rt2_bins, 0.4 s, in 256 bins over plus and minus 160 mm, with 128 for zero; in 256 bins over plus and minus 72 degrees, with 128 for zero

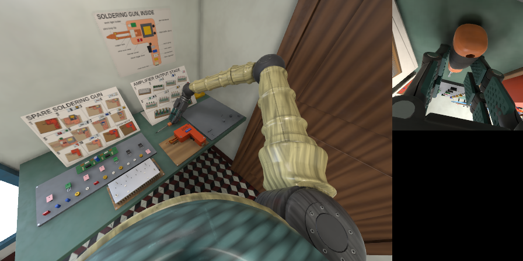R 807 -198 836, -20 66 -73, -96 -28 1, 33. Base. Head -27 47. Camera 122 -36 1455, 61 -30 -73, -45 -89 0

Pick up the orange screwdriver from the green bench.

0 127 128 148 128 128 128 255 128 128 128 128 128
